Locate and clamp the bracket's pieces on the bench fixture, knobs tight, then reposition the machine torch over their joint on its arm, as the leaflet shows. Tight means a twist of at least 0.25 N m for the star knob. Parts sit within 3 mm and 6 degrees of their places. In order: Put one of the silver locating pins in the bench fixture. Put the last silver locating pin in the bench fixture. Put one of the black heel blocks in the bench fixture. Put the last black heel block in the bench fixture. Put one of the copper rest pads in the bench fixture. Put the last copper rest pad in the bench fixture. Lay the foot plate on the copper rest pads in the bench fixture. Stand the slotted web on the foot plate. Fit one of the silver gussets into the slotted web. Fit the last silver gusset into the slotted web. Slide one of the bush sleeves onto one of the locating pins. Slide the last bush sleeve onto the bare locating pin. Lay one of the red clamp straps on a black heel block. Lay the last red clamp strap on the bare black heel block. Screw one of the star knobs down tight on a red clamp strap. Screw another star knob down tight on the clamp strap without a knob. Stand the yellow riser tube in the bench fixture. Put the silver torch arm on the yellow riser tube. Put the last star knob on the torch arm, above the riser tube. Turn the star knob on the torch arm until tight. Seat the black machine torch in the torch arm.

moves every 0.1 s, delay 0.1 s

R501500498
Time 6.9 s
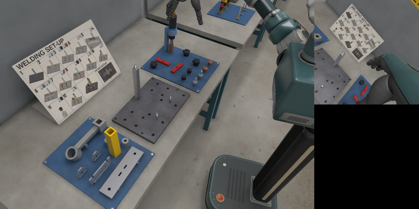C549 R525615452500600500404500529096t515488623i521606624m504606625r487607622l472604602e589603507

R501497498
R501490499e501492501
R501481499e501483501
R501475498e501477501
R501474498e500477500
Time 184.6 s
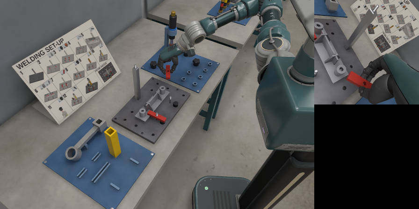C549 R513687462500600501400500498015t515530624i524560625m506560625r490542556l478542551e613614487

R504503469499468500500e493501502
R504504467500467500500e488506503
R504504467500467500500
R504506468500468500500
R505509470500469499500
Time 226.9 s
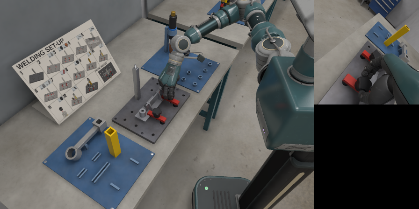C549 R516697437500600500456500410031t513522624i524567625m506569626r490543556l478541551e595622489

R501499499
hold
hold
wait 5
Rt505519496i498490497
Rt502509499i499495499m500495499
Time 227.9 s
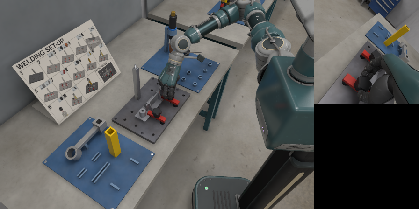C549 R516697437500600500456500410031t514522624i524568626m506569626r490543556l478541551e595622489

Rt499500500i501500500m500500501
Rt500499500i500501500m500501500
Rt500499500i500502500m500502500
Rt500498500i500502500m500502499
Ri500502500m500502500
hold
Rt501500500m500501500
R497499493t501501500i500502500r500498503l500500502
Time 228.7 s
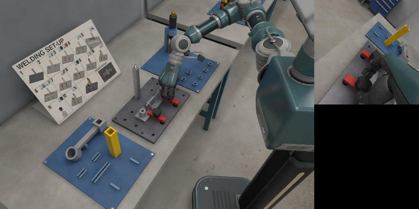C549 R516697437500600500456500410038t514519624i524572626m506572626r490543556l478541551e595622489

R493500483r500497504l500499503
R500500479t501502500i500501500r500497504
R513500481t501509500r500498503l501498503
R523499496t502517499r500500502l501498503
R526499516t502518499
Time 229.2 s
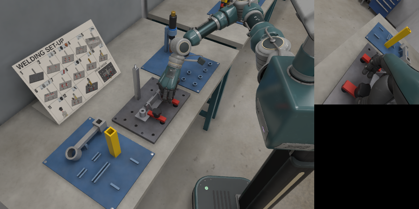C549 R517697431500600500455500411050t513508625i524573626m506573626r490540561l478540554e593622490

R513498529500501500500t501508499r500501503l500500502
R493499528t500499500
R474499522m500498499r500500502l500500502
R464500519m498490498r500500502
R466502505t500498500m497483496
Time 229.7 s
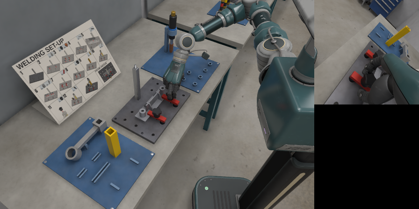C549 R520696440500600499456499410044t515523624i525577626m509587628r490540564l478539558e598620489

R475502482i496487498m499486496
R493500468i498489498m500498499
R510498470i500498499m500502501l500500501
R522499479i500501501m500504502
R528500483
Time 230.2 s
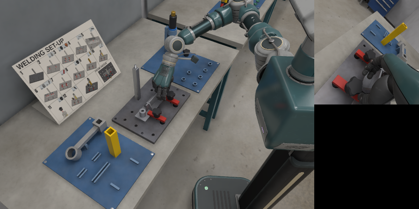C549 R510697434500600501455500411040t508516624i523571624m506571624r490540566l478539559e589624490

R533500495t515510501
R533499512t518518501
R515499526t509513500
R493501528t500502500
R475501523t496498500
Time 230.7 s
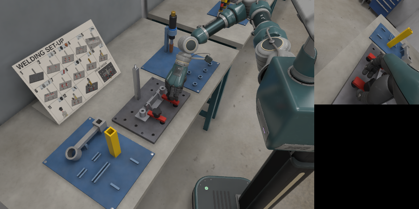C549 R524696437500600500455500411036t519523624i523573626m506574626r490540566l478539559e601619489

R465501521m498492499
R466502506m497484497
R475502481i497487499m499486497
R493500466i499489498m500498499
R510499468i500498499m500502500
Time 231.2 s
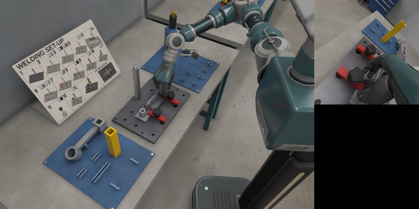C549 R510697440500600500455500411036t515521624i523574626m506571624r490540566l478539559e590623489

R523499479i500501500m500504501
R529500483t509507500m500502501
R533499496t516512501
R532498513t519520501
R515499527t509513499e525492499
